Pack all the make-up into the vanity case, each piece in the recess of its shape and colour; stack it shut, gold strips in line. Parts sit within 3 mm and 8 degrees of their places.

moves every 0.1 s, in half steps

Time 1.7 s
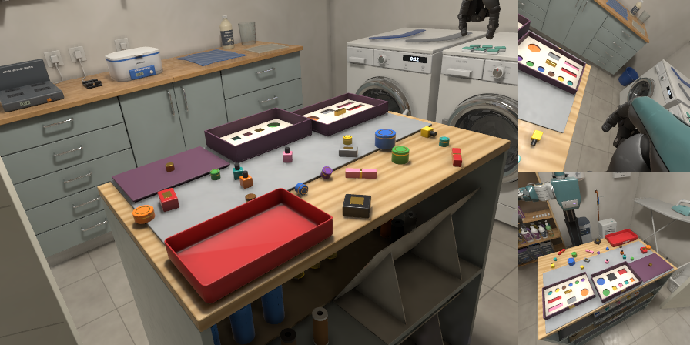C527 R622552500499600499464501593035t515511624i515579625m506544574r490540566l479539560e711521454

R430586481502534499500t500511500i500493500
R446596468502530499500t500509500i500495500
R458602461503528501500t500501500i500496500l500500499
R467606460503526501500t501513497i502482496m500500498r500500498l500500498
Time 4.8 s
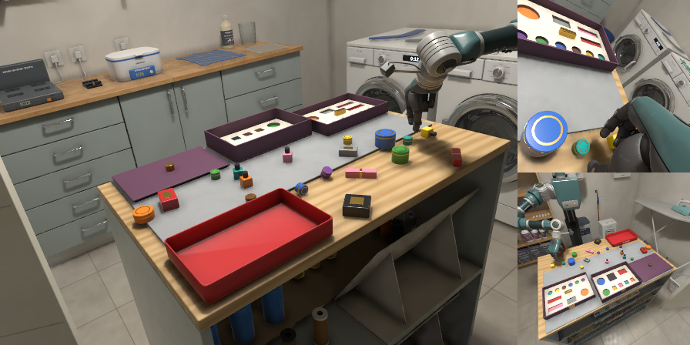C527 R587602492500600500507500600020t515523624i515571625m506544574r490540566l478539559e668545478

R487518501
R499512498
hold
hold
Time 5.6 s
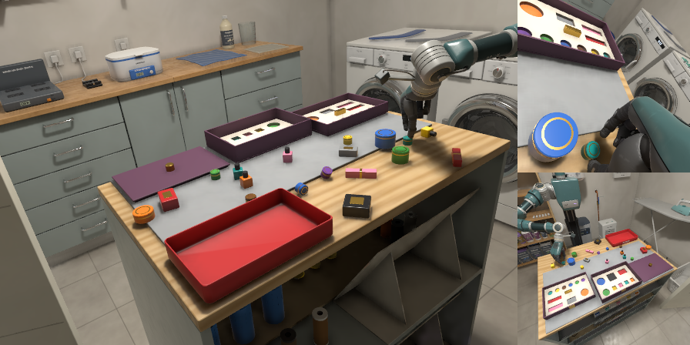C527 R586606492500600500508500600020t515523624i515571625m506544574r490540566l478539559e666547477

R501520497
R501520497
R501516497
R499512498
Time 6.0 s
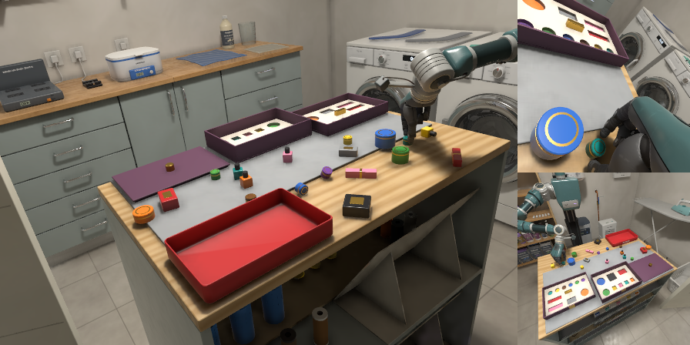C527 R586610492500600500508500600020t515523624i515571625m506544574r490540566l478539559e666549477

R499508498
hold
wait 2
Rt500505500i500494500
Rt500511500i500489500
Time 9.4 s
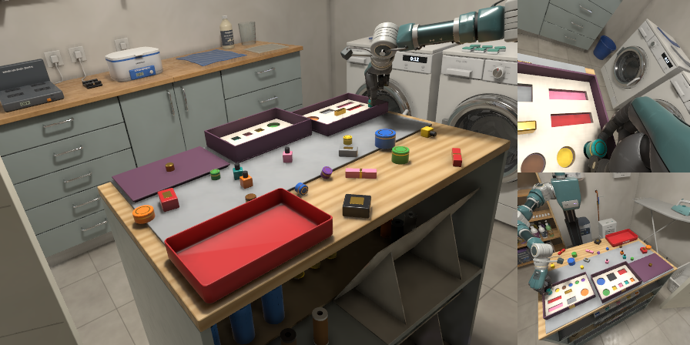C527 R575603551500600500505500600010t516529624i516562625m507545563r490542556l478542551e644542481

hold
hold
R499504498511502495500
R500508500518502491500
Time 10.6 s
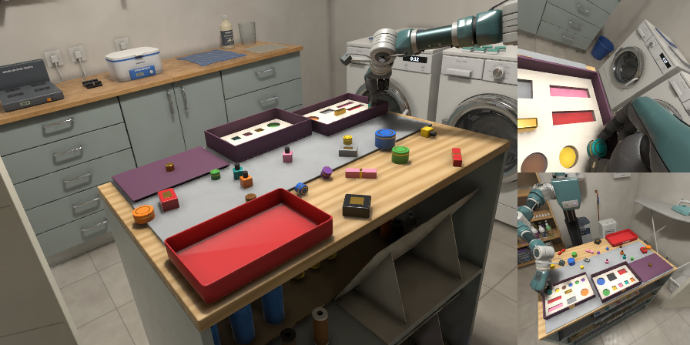C527 R575607552501600501506499600010t516529624i516562625m507545563r490542556l478542551e643543481

R500502500
R500500500498500501500
hold
hold
Rt501508498i501491498r500501500
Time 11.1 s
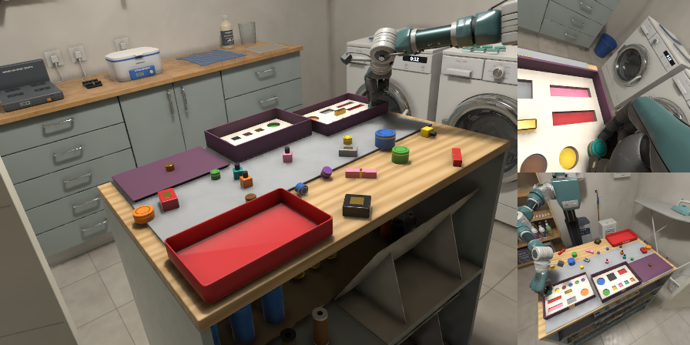C527 R575607552500600499506501600010t516529624i516562625m507545563r490542556l478542551e642543481

Rt500503499i500497499
Rt500499500i500501500r500499500
Rt500499500r500499500
Rt500498500i500502500
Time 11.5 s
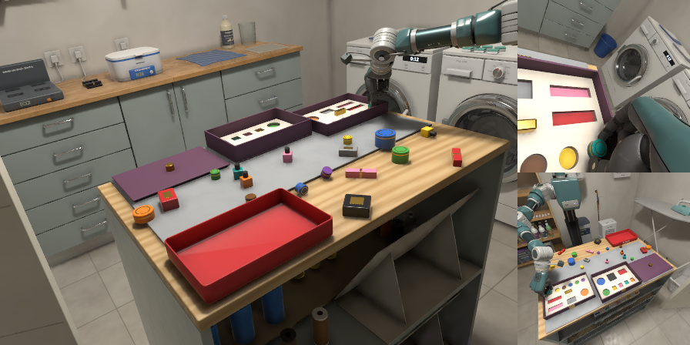C527 R575607552500600499506501600012t516527624i516564625m507545563r490542556l478542551e642543481

Rt500498500i500502500
Rt500497500i500503500
Rt500499500
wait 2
R500500496
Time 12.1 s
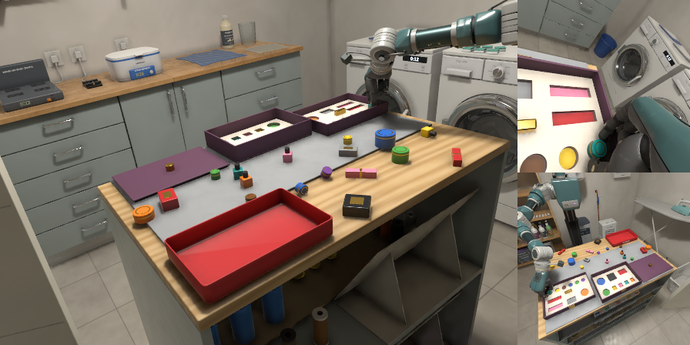C527 R575607552500600499506501600016t515525624i516567625m507545563r490542556l478542551e642543481

R498498494
R500496493
R500488493
R501476494i500501500m500499503r500499502l500498502
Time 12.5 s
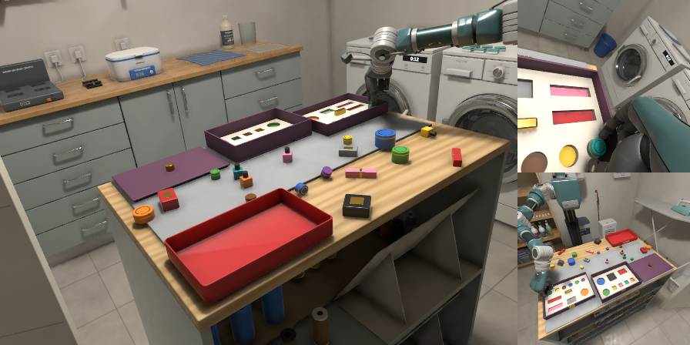C527 R575606552501600499506501600016t515525624i516567625m507545563r490542556l478542551e643543481

R501462490500506500500m500499506r500499506l500499503
R504454481499514498500i499501500l501498506
R508458461501524497500m500500506l501500504
R515470445500532496500m500500502r500500502l500500502
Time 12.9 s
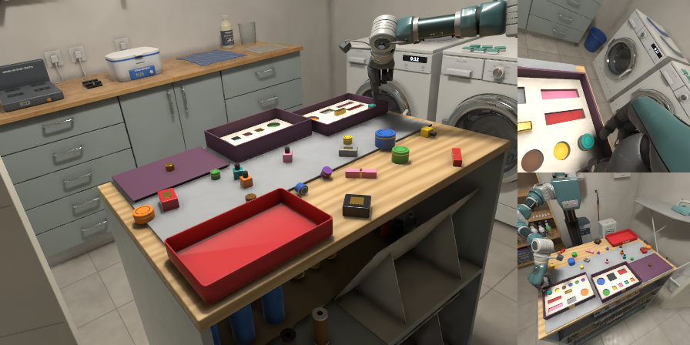C527 R577598547501600499518501598016t515525624i515569625m507544570r490541562l478540556e645540482

R521484434500538496500m500500502r500500502l500500502
R522490431500540496500m500500502r500500502
R521496429497540495500r500500502
R520498428497540495500m500500502r500500502l500500501
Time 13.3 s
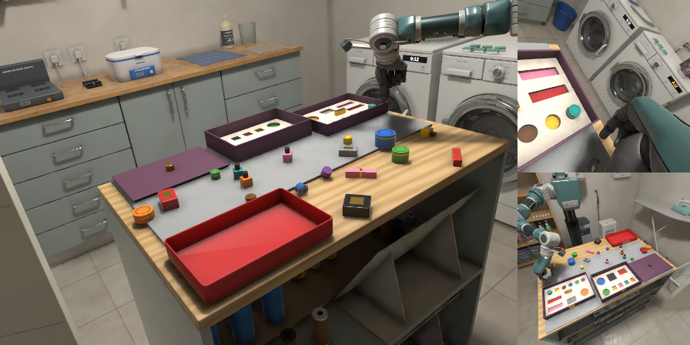C527 R582596533504600497544501590016t515525624i515569625m507543572r490541564l478540558e647539482

R520500428497540495500m500500502r500500502
R521502429497542495500e491498501
R521504429497542495500l501500501e491482504
R521504429495540496500e492474505
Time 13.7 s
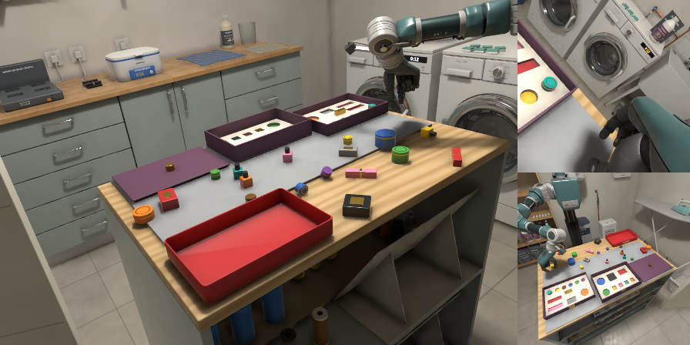C527 R586596519505600495568500573016t515525624i515569625m507543574r490541566l478540559e647539482

R521504429495540496500l501499501e493476504
R522504431495540496500e495480503
R522504431495540496500e495478503
R521506429493542497500e495478503
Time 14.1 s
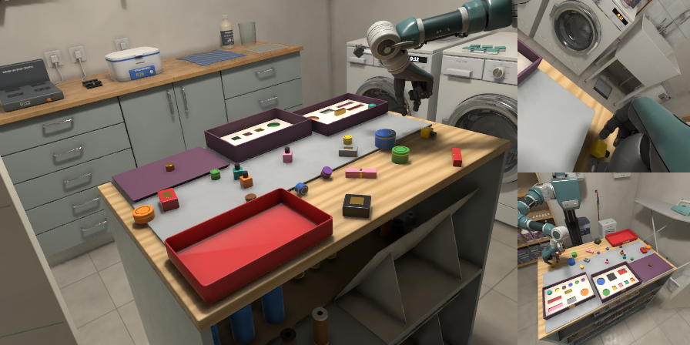C527 R591597505506599490586500552016t515525624i515569625m507543574r490540566l479539559e647534483

R521506429493542497500e499476503
R522508431494540499500e499478503
R522508431494540499500e504476502
R522508431494542499500e508474502
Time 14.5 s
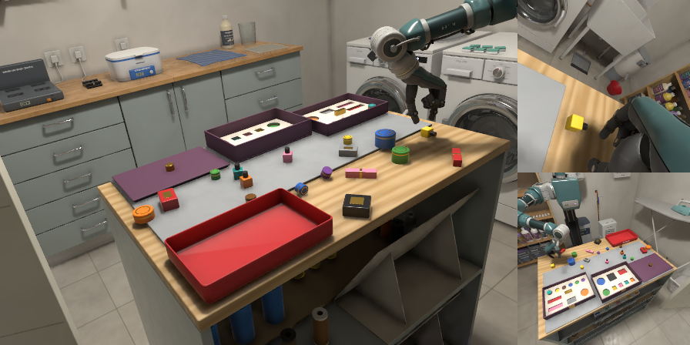C527 R596599491503599486597500525016t515525624i515569625m507543574r490540566l479539559e647529483

R521508429494542499500e508472502
R521508429493542500500e513472501
R521510429493540500500e513472501
R522510431493540500500e519484500
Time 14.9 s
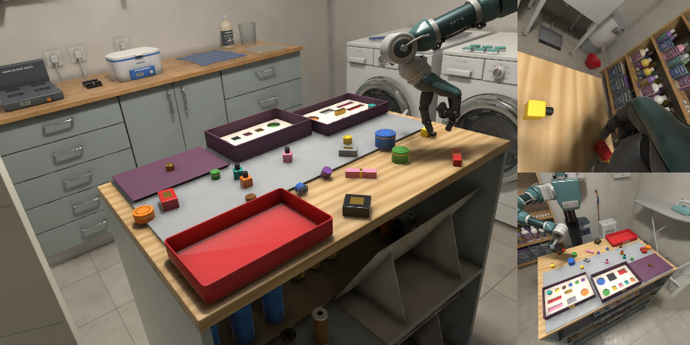C527 R600601479500598482600500500016t515525624i515569625m507543574r490540566l479539559e650523483

R521512434494540502500e528498499
R521512437494538502500e529512498
R517512449496530500500
R512512459496524500500
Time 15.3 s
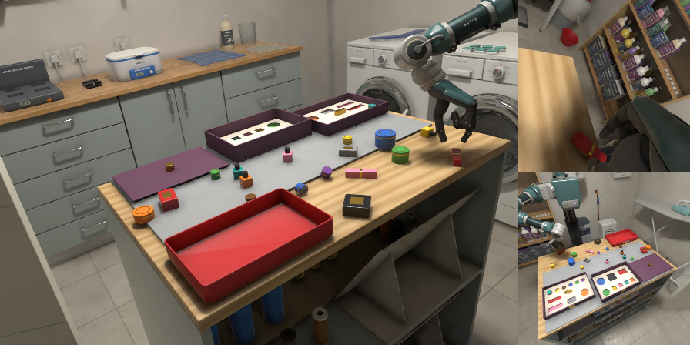C527 R605603466494598479596500473016t515525624i515569625m507543574r490540566l479539559e655524483

R507514474497516499500
R503514486498508501500
R500510493
hold
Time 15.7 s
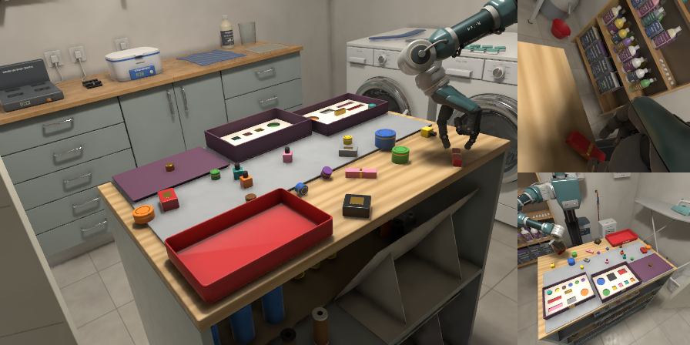C527 R605606464493597479595500468016t515525624i515569625m507543574r490540566l479539559e657526483

hold
hold
R501504497
R501510497
R500516496
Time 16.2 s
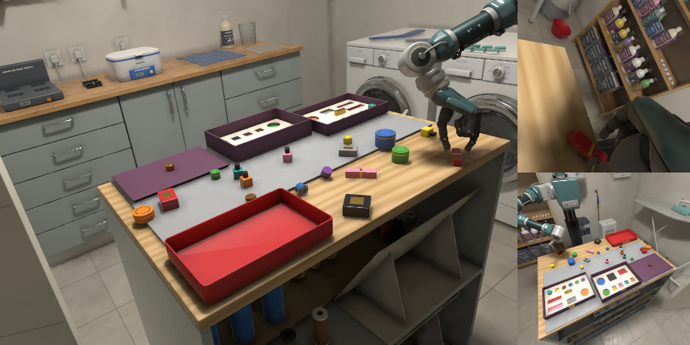C527 R606607464493597478595500468016t515525624i515569625m507543574r490540566l479539559e657527483

R500520496
R499520498
R499516498
R499512498
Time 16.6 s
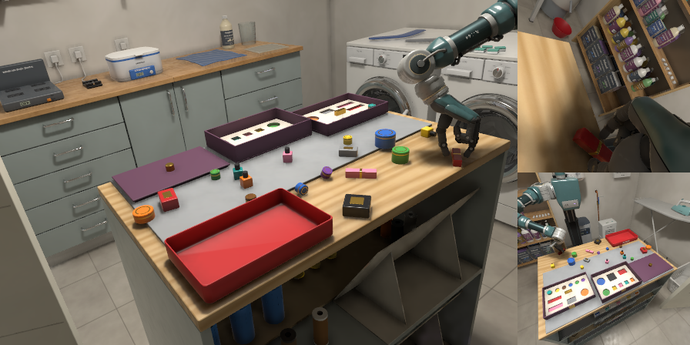C527 R605611463493597478595500468016t515525624i515569625m507543574r490540566l479539559e656529483

R501508497
R501504497
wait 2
Rt500503500i500497500
Rt499508500i500491500
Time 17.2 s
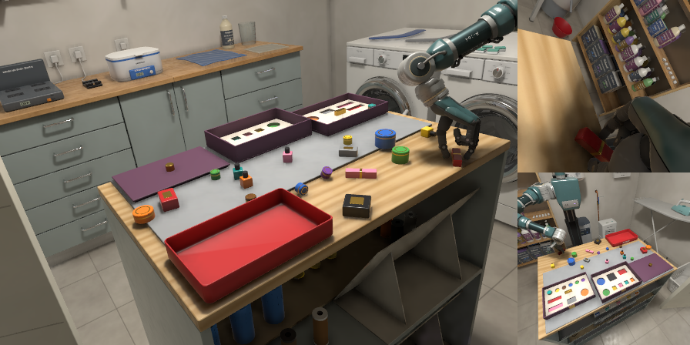C527 R606612463493597478595500468016t515525624i515569625m507543574r490540566l479539559e656529483

Rt500502500i500496500
Rt500506498i501494498m500500499r500500499l500500499
Rt500503500i500496500m500500501r500499500l500500501
Ri500496500l500500501
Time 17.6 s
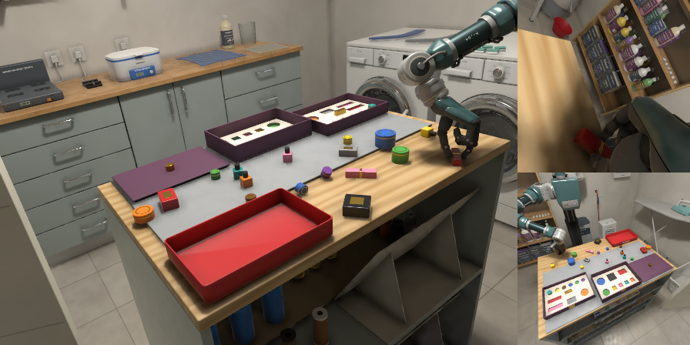C527 R606612463493597478595500468006t515531624i516562625m507543573r490540566l479539559e656529483

Rt500501500i500499500
Rt501505498i501495497m500500498r500501498l500500498
Rt501509496i502491496m500500497r500500497l501500497
Rt501509497m500500497r500500497
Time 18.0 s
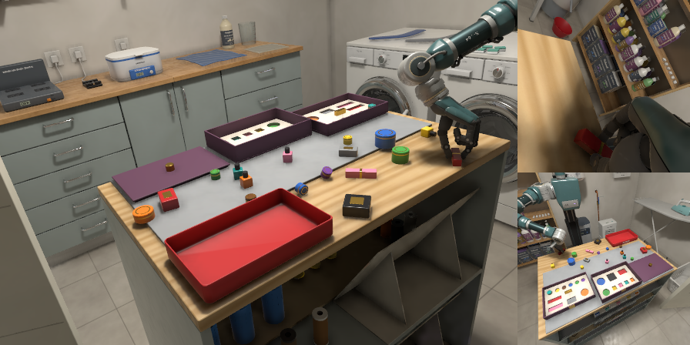C527 R606612463493597478595500468005t515531624i516560624m507544573r490540564l479539558e656529483

R498498497t501510498i501491498m500500497r500500497l501501497
R498488497m500500497r500500497
R499478498500498500500m500500497r500500497l500500498
R495472508500492500500m500500497r500500497l500500498
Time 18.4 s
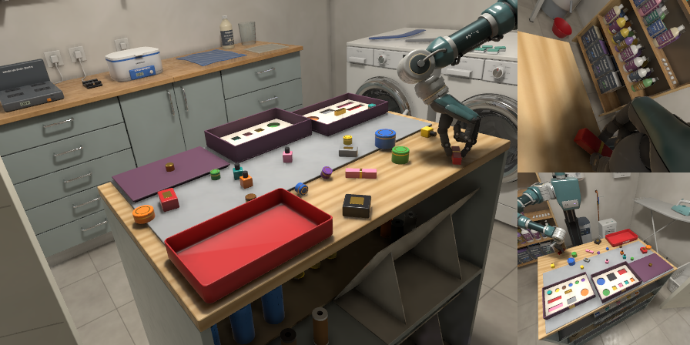C527 R605610464493597478595500469005t515532624i516560625m507544569r490540561l479540555e656528483

R492472517500484500500
R483474530499474498500m500500497r500501497l500501498
R478478540499466498500
R475482547500462500500m500500497l500501498
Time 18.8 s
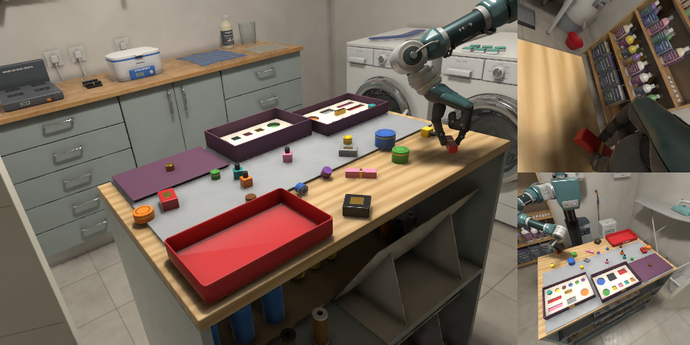C527 R603605470497597477599500485005t515532624i516560625m507544566r490540558l478541553e652525483

R477484548500460500500e462472503
R478486550502460499500m500501498r500501499e455462500
R476486551502460499500e461466499
R475488550502462499500
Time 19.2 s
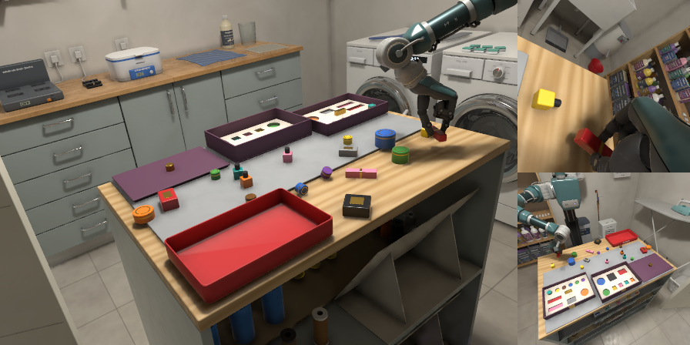C527 R598602480504597477599500513005t515532624i516560625m507545563r490541557l478541552e644519483

R475488550503462501500r499501499l500501499
R477486548501460502500
R477488548500460500500
R477490548502460499500
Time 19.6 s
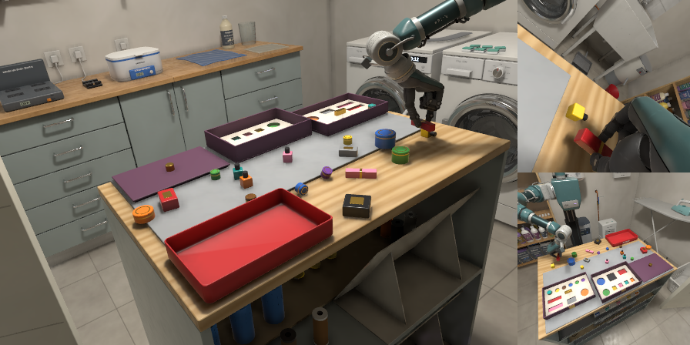C527 R593600491509597478592500540005t515532624i516560625m507545563r490542556l478542551e639517483

R475490550502460499500
R475488550503460501500
R477490548501462502500
R477490548500462500500
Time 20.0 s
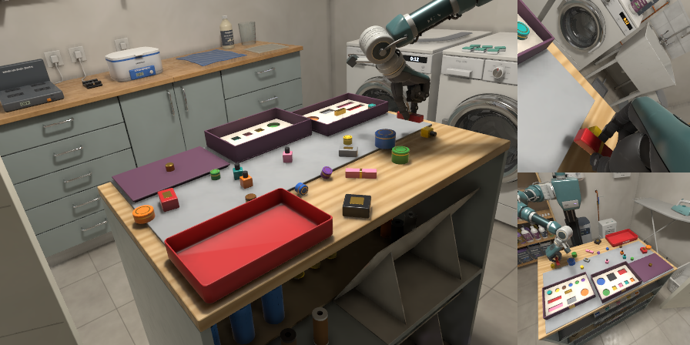C527 R588598502515597482577500564005t515532624i516560625m507545563r490542556l478542551e636515482

R477490548502460499500
R477490548503460501500
R477492548501462502500
R478492550500462500500
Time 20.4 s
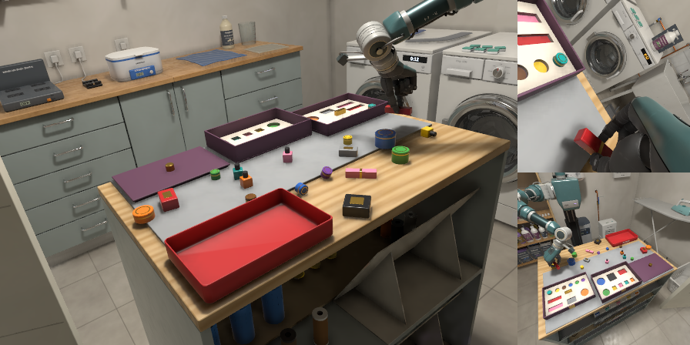C527 R584597513519597487556500583005t515532624i516560625m507545563r490542556l478542551e634513482

R478492550500460500500
R477492548503460501500
R478494547503460501500
R478494547500460500500
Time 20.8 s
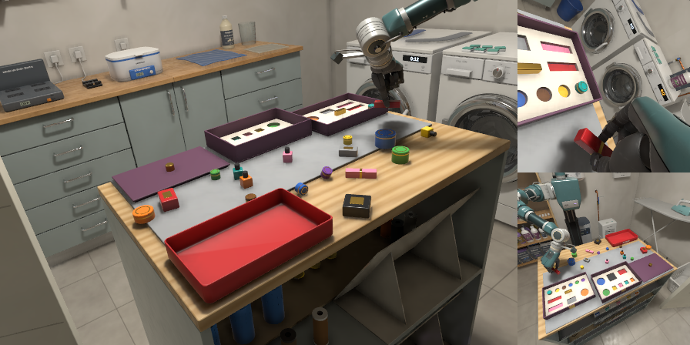C527 R579596524522597493530500595005t515532624i516560625m507545563r490542556l478542551e634513482

R479494549500460500500
R477496548501462502500
R478498547501462502500
R477498548501460502500
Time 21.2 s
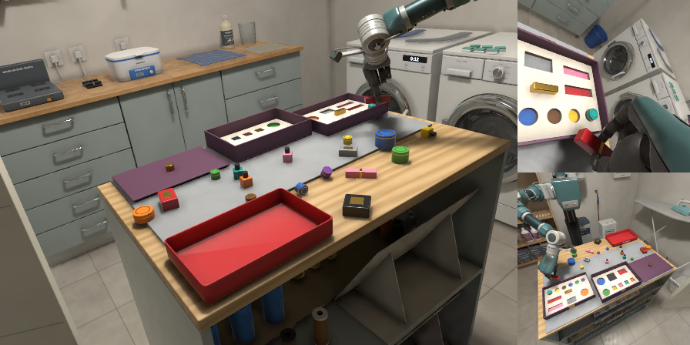C527 R574595534523597499503501600005t515532624i516560625m507545563r490542556l478542551e635514482

R478498550501460502500
R479500549500460500500
R478502547500462500500
R478506547501462502500
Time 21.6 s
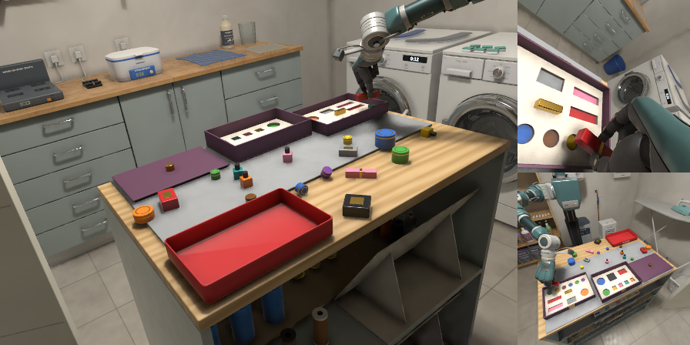C527 R569595546523597505475501597005t515532624i516560625m507545563r490542556l478542551e634516482

R478508547501460502500
R481514544500462500500
R480516539501466502500
R485522529501472502500
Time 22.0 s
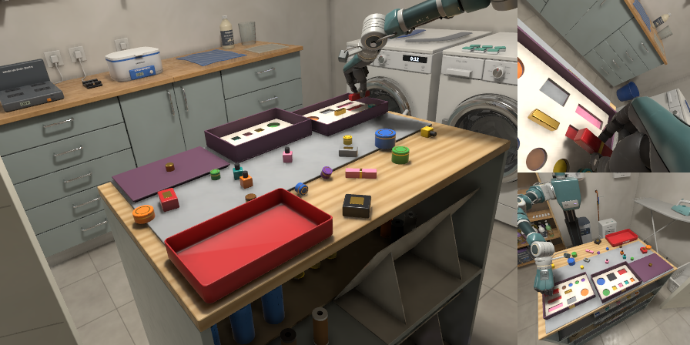C527 R565598555521597510453501588005t515532624i516560625m507545563r490542556l478542551e631523482

R491526520501478502500
R495526508501486502500
R496522500501492502500
R498512497t500509497r500501500
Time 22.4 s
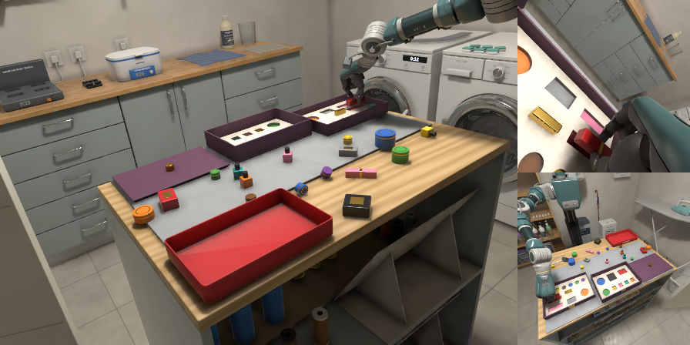C527 R563603559518597513440500580005t515532624i516560625m507545563r490542556l478542551e629528481

R500504496
hold
hold
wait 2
R501498494
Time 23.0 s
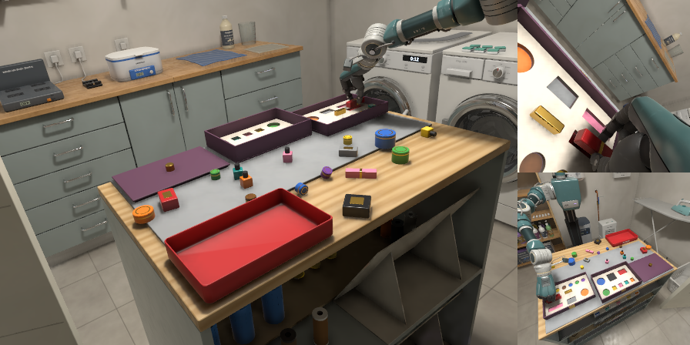C527 R563604559518597514440500580005t515532624i516560625m507545563r490543556l478542551e629529481

hold
R501496494
hold
hold
hold
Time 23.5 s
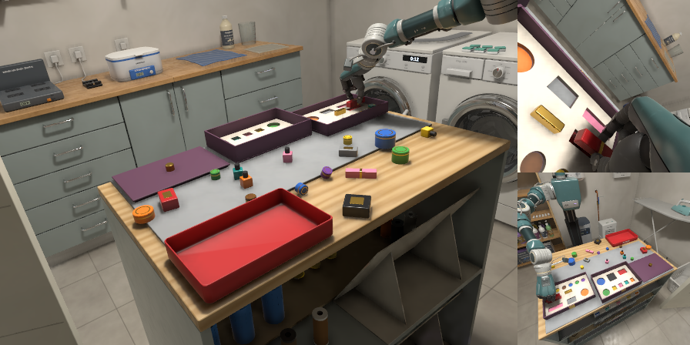C527 R563604559518597513440500580005t515532624i516560625m507545563r490543556l478542551e630528481

R502504496508504512500
R501508494512506523500
R503510493510504520500
R501506494
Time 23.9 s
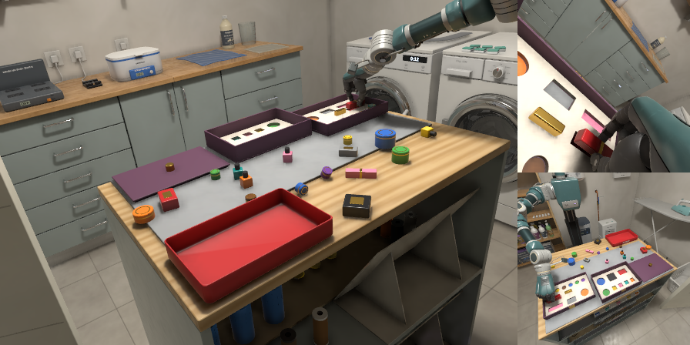C527 R564606559508598519443489582005t515532624i516560625m507545563r490543556l478542551e635528482

R501506494
R504502495
R504500495496500493500
R501500497492500488500
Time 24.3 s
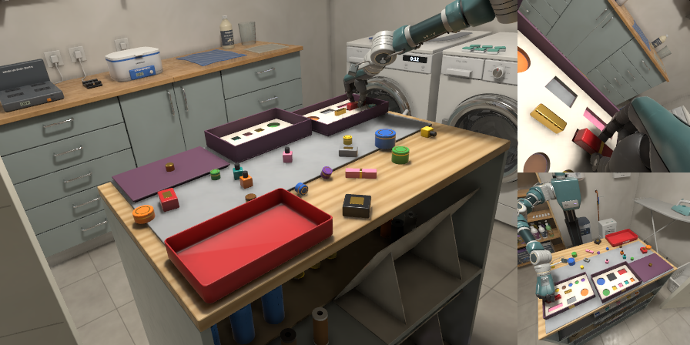C527 R564607559510598517443492582005t515532624i516561625m507545563r490543556l478542551e635529482

R493500497491500487500
R493502497493500490500
R496500498496500493500
hold
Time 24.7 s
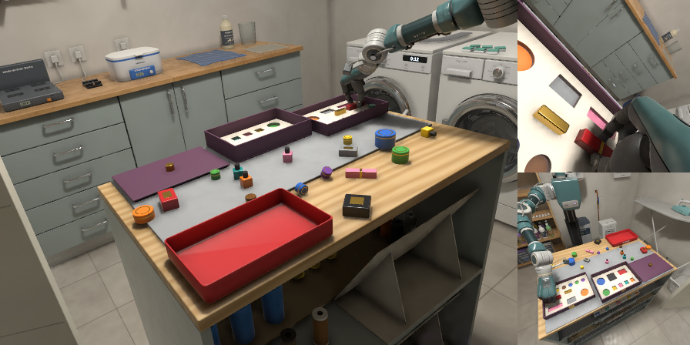C527 R563607559516598513443499582005t515532624i516561625m507545563r490543556l478542551e629530481

R500496496500500500500
hold
Rt501506498i501492497
R501498494t500502499i500497499
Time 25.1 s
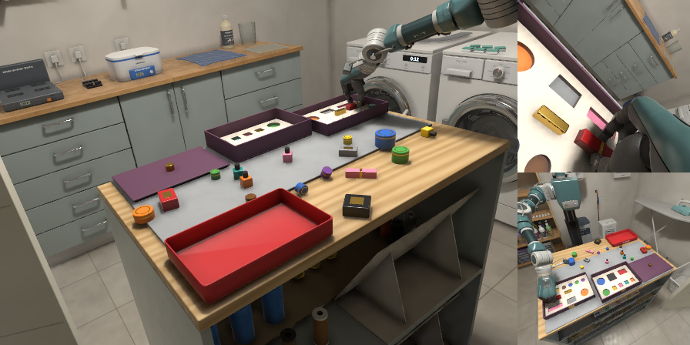C527 R563607559516598513442499582006t515532624i516560625m507545563r490543556l478542551e629530481

Rt500499500i500501500
Ri500502500
R501498497t500499500i500502500
Rt500498500i500502500
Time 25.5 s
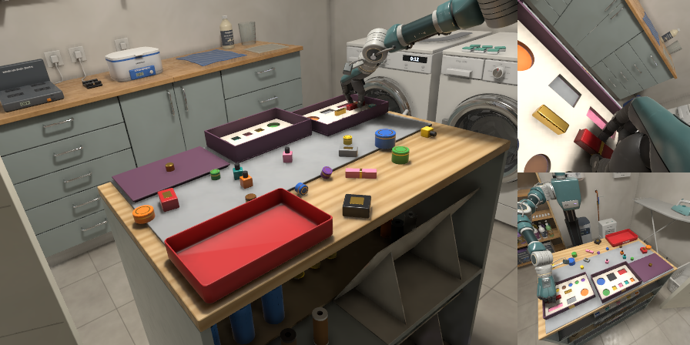C527 R563607559516598513443499582008t514530624i516563625m507545563r490543556l478542551e629530481

hold
R500498493t500499500i499502500m500500502r500499502l500499501
R502496492r500498504l501498503
R501488494i500501500m499499507r500499503l501498506
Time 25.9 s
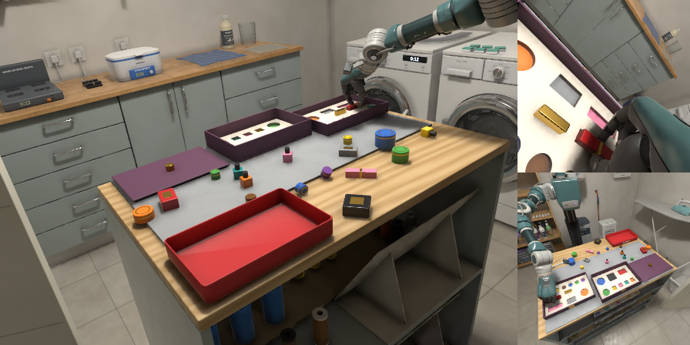C527 R564607559516598513443499582011t514529624i515565625m507545565r490541559l478541553e629530481

R501478494m499500505r500499506l500499504
R497460488499502503500m500500503r500499505l500499502
R494448475500506504500t501499501m500500502r500499505l500500502
R484452446499512510500m500500502r500500502
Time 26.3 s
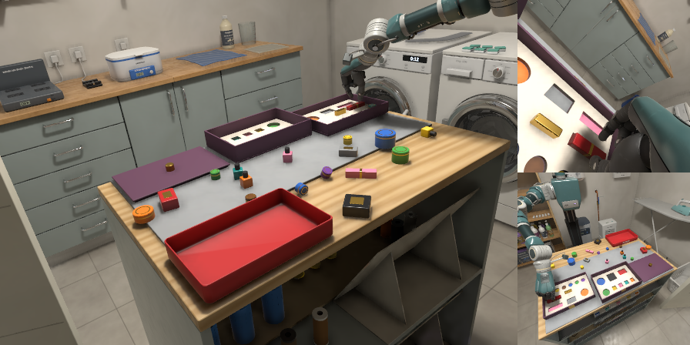C527 R563599556514598513445497583011t515528624i515565625m507544570r490540565l478540557e632525482

R475466416500516514500r500500502
R467480397501518516500m500500502l501500502
R464490392501520516500m500500502
R463500391499522517500m500500502
